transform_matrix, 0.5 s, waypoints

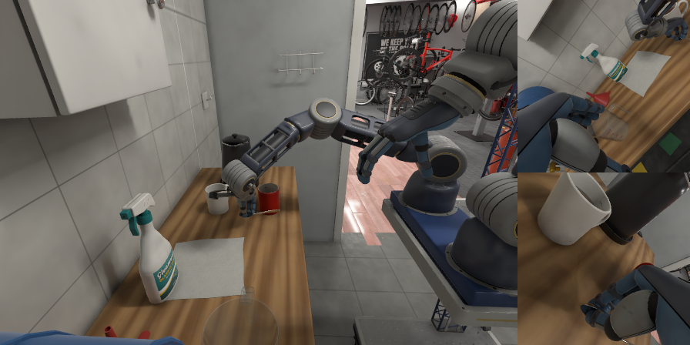R 789 -108 51, 0 0 -100, -2 -100 0, 0, tips 12 32 103, 18 42 105, 4 46 104, -11 42 102. L 483 219 351, 0 0 -100, -100 0 0, 81, tips 13 10 103, 18 -89 104, 3 -89 105, -11 -90 102. Camera 662 604 531, 9 -90 -42, -100 -8 -5
right matrix: 1.000 -0.017 -0.004 0.789 -0.017 -1.000 -0.002 -0.108 -0.004 0.002 -1.000 0.051; gripper: 0.000; thumb: 0.012 0.032 0.103; index: 0.018 0.042 0.105; middle: 0.004 0.046 0.104; ring: -0.011 0.042 0.102
left matrix: 0.000 -1.000 -0.001 0.483 -1.000 0.000 0.000 0.219 0.000 0.001 -1.000 0.351; gripper: 0.081; thumb: 0.013 0.010 0.103; index: 0.018 -0.089 0.104; middle: 0.003 -0.089 0.105; ring: -0.011 -0.090 0.102

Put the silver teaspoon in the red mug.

right matrix: 1.000 -0.017 -0.005 0.789 -0.017 -1.000 -0.002 -0.108 -0.005 0.002 -1.000 0.060; thumb: 0.015 0.045 0.099; index: 0.017 0.030 0.100; middle: 0.004 0.044 0.103; ring: -0.011 0.040 0.101
left matrix: 0.000 -1.000 0.000 0.483 -1.000 0.000 0.000 0.219 0.000 0.000 -1.000 0.360
